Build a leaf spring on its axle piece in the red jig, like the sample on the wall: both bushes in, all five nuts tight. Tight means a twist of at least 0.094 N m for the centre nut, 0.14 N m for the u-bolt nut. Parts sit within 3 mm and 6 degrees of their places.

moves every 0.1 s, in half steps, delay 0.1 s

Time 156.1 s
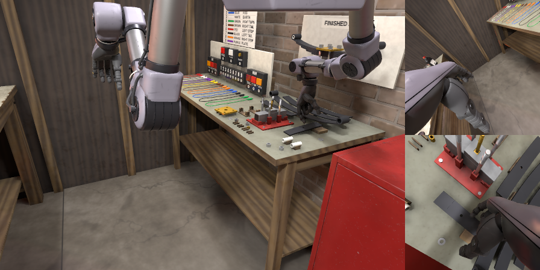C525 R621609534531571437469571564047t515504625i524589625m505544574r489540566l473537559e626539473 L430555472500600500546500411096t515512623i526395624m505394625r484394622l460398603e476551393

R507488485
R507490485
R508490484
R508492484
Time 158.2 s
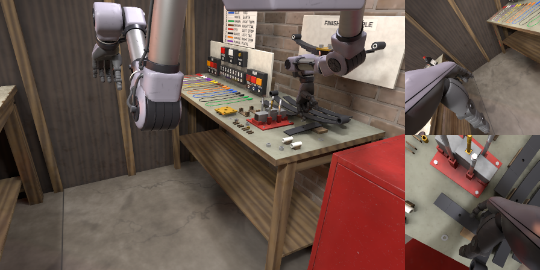C525 R621606538529560425477580555048t515504625i524589625m505544574r489540566l473537559e617538484 L430555472500600500546500411096t515512623i526395624m505394625r484394622l460398603e476551393

R502538501
R502530497
R504524493
R505512492
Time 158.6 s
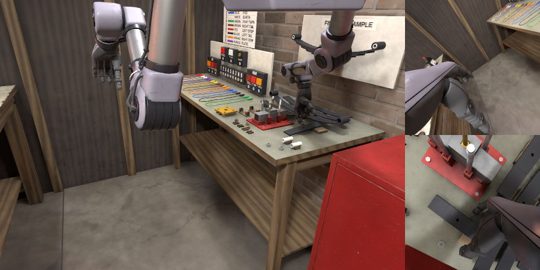C525 R620613539530558424478581554047t515504625i524589625m505544574r489540566l473537559e610537488 L430555472500600500546500411096t515512623i526395624m505394625r484394622l460398603e476551393

R504504490
R505500489i500500501
R506500490
R503500495
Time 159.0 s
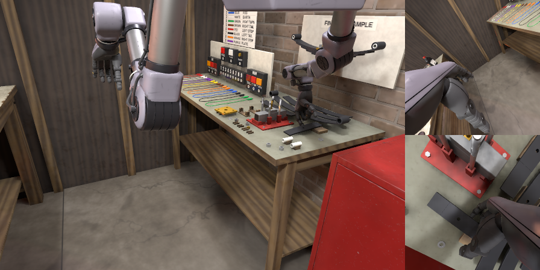C525 R621615537530558425478581554047t515504625i524588625m505544574r489540566l473537559e611538486 L430555472500600500546500411096t515512623i526395624m505394625r484394622l460398603e476551393

hold
hold
R500496496i500500499
R502490494
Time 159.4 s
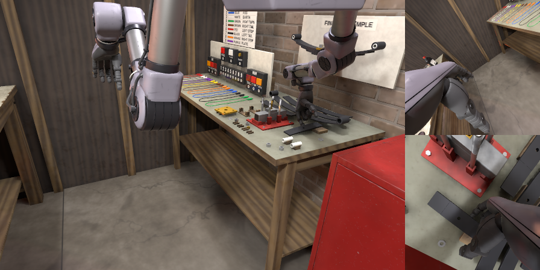C525 R622615537530559425478581554048t515504625i524589626m505544574r489540566l473537559e612538485 L430555472500600500546500411096t515512623i526395624m505394625r484394622l460398603e476551393

R502486494
R500486496i500497500
R500486496
R499486494i500496500
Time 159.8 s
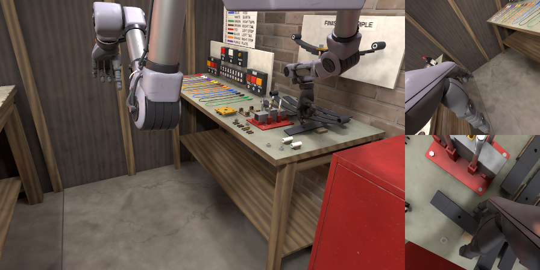C525 R622612535530558425478581554048t515504625i524591625m505544574r489540566l473537559e615539483 L430555472500600500546500411096t515512623i526395624m505394625r484394622l460398603e476551393

R499486494
R502486494
R503486495i500496501
R503486495
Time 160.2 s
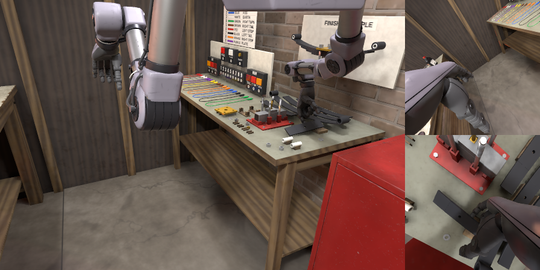C525 R622609534530559425478581554048t515504625i524589625m505544574r489540566l473537559e618539481 L430555472500600500546500411096t515512623i526395624m505394625r484394622l460398603e476551393

R503488492
R502492489
Ri500499500
R501498498i500502500
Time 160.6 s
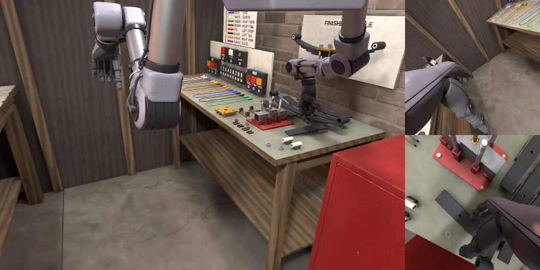C525 R622607532530559425478581554046t515504625i524586626m505544574r489540566l473537559e620539479 L430555472500600500546500411096t515512623i526395624m505394625r484394622l460398603e476551393

hold
hold
R499504494526502500500i500499500
R496506491555506499500t500503500i500497500
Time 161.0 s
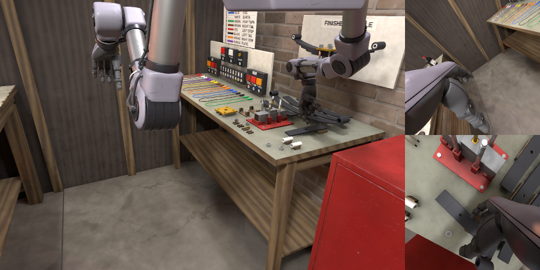C525 R622607533530563428479578559047t515504625i524588626m505544574r489540566l473537559e623539476 L430555473500600500546500411096t515512623i526395624m505394625r484394622l460398603e476551393

R498508480573506501500
R496508481579508502500i500497500
R494508480581508503500t500503500i500498500
R492510479582508504500i500497500
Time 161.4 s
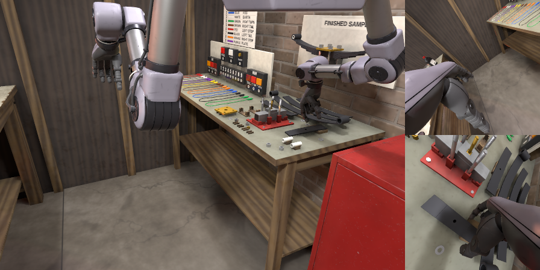C525 R622610531528591469483537591042t515507625i524584626m505544574r489540566l473537559e639538449 L430555472500600500546500411096t515512623i526395624m505394625r484394622l460398603e476551393

R491510480573506504500i500497500
R493508484563504502500t500502500
R496510488557504500500t500502500i500498500
R496514488549504500500t500502500
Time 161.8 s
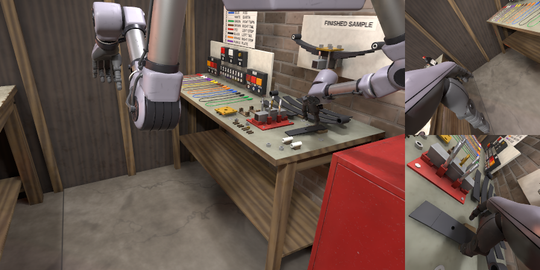C525 R621611530527596507486496599038t515509625i524581626m505544574r489540566l473537559e639538433 L430555472500600500546500411096t515512623i526395624m505394625r484394622l460398603e476551393

R493520489541502502500t500502500
R494516491527500503500t500502500i500496500
R496510495t500498500i500499500
R498502499503498502500t500501500
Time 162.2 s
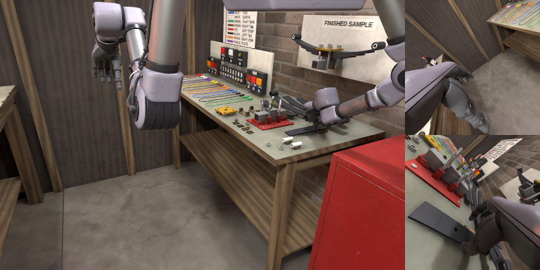C525 R620614528527592530488472595035t515511625i523578626m505544574r489540566l473537559e637537426 L430555472500600500546500411096t515512623i526395624m505394625r484394622l460398603e476551393

hold
R500502500
hold
hold
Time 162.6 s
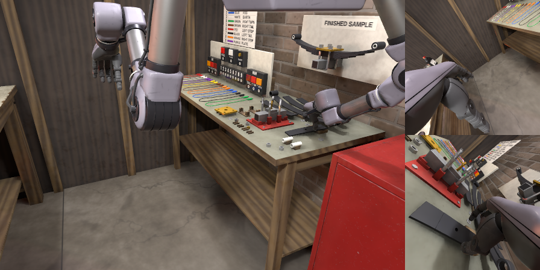C525 R619615529526592531488472595035t515512625i523579626m505544574r489540566l473537559e638537426 L430555472500600500546500411096t515512623i526395624m505394625r484394622l460398603e476551393

hold
R500514500
R499528502503502499500
R497532501
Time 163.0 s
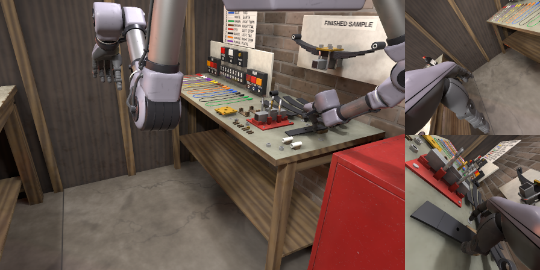C525 R619617529526591531488471595035t515512625i523579626m505544574r489540566l473537559e636538427 L430555472500600500546500411096t515512623i526395624m505394625r484394622l460398603e476551393

R497524501
R501514498
R501508498t501501500i500498500
Rt501504500i499494500
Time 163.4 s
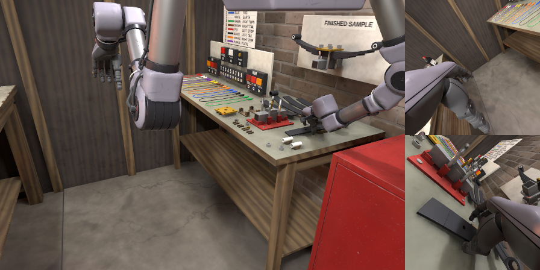C525 R619620529527591531488471595033t514513624i523579626m505544574r489540566l473537559e635539428 L430555472500600500546500411096t515512623i526395624m505394625r484394622l460398603e476551393

Rt501504500
Rt501504500
Rt502504500
Rt502502500i500495499
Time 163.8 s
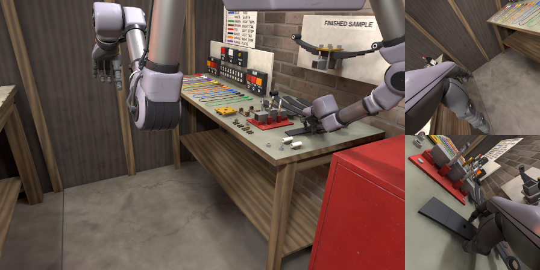C525 R619620528527591531488471595028t513516624i523574626m505544574r489540566l473537559e635539428 L430555472500600500546500411096t515512623i526395624m505394625r484394622l460398603e476551393

Rt502506500i499491498m500500498r500500498l500500499
Rm500500497r500500497l500500498
Rt502507500i499492499m500500497l500500497
Rm500500497r500500497
Rm500500497l500500498
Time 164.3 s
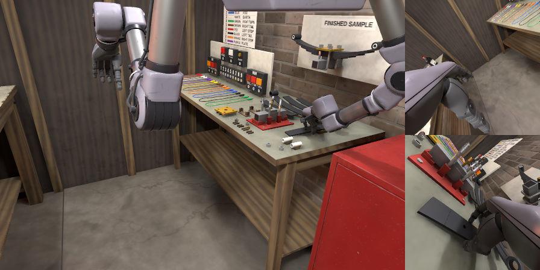C525 R619620529527591531488471595026t513517624i523571626m505544571r489540563l473537557e635539428 L430555472500600500546500411096t515512623i526395624m505394625r484394622l460398603e476551393

R503504499498500499500m500500497r500501497l500501498
R504502498490500496500t502504500i500495499m500500497
R506500494480502494500t502503500i500496499
R505498492475504494500t501502500i500496499m500499500
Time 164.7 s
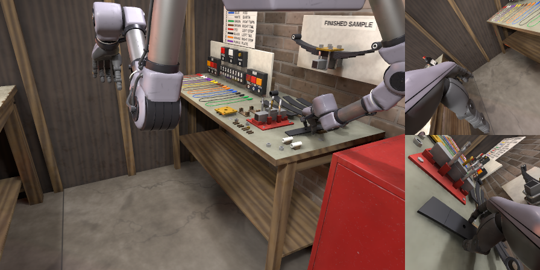C525 R619620529528592527488475596026t514517624i523572626m505544568r489541560l473538555e634540428 L430555472500600500546500411096t515512623i526395624m505394625r484394622l460398603e476551393

R506498490472504492500t500501500i500497500m500500502r500500502l500500501
R506498487472502492500m500500503
R506498487472502492500r500500503l500500502
R506496487472502492500m500500502
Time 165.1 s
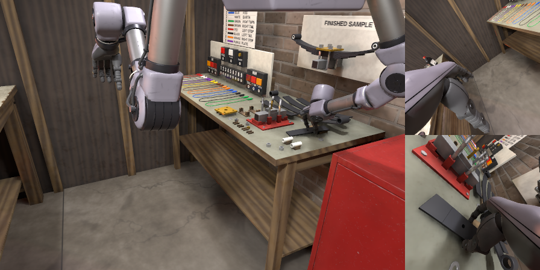C525 R621619526533594507489497599027t515517624i523573626m505544570r489541562l473538556e632541428 L430555472500600500546500411096t515512623i526395624m505394625r484394622l460398603e476551393

R504494490472502492500t499500500
R504494493472502492500t501500500i500497499m500500501l500500501
R504496493474504493500m500500501r500499501
R504496493474504493500t500502500i500503500m500500503r500499503l500499503
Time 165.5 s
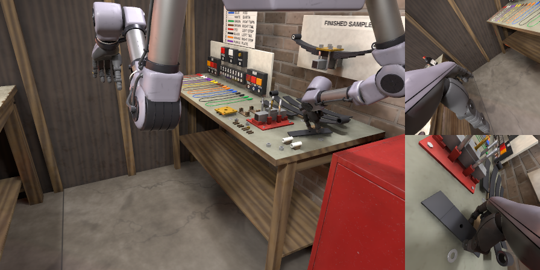C525 R622618523537592490491514599025t515517624i523571626m505544571r489541563l473538557e631542431 L430555472500600500546500411096t515512623i526395624m505394625r484394622l460398603e476551393

R500500500500500500500t500502500m500500503
Ri500503500
Ri500501500
hold
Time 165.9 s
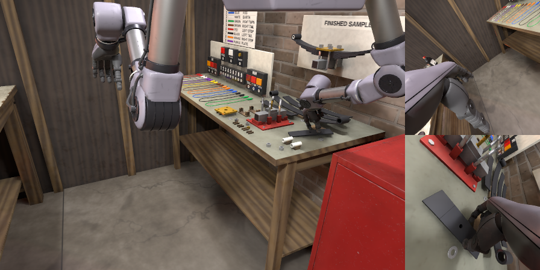C525 R622618523537592488492516598025t515519624i523574626m505544574r489540566l473537560e631542432 L430555472500600500546500411096t515512623i526395624m505394625r484394622l460398603e476551393

Ri500499500
Rt500499500i500501500
R498492499505504503500t500498500
R495480497513512506500t500499500i500501500
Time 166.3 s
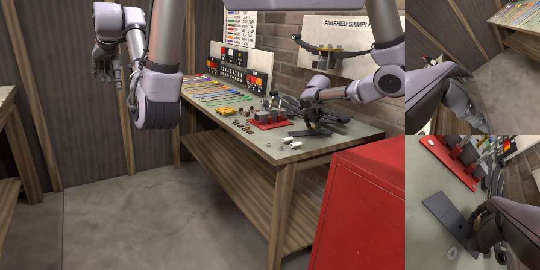C525 R622618523537592489492515599026t515518624i523575626m505544574r489540566l473537560e631542432 L430555472500600500546500411096t515512623i526395624m505394625r484394622l460398603e476551393

R489480491522520509500t500497500i500503500
R483490489529528514500t500499500i500501500
R482504487528528515500t500496500i500503500
R488512490521520511500t500495500i500505500
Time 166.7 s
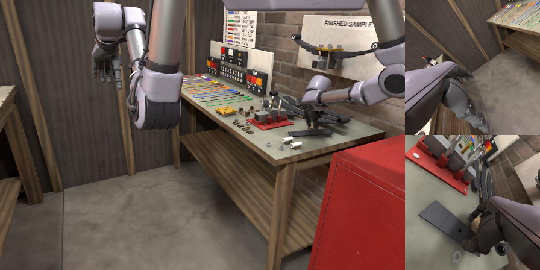C525 R619615522529596498507499600029t515517624i523577626m505544574r489540566l473537560e631541427 L430555472500600500546500411096t515512623i526395624m505394625r484394622l460398603e476551393

R494512494513512506500
hold
hold
R502500501502500501500
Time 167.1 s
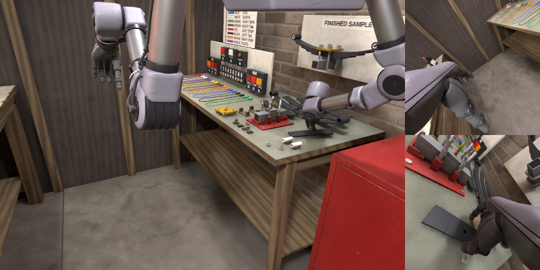C525 R618617521525597504515492599036t515512624i524581626m505544574r489540566l473537560e628542424 L430555472500600500546500411096t515512623i526395624m505394625r484394622l460398603e476551393

R500500500
hold
hold
hold
R499512497
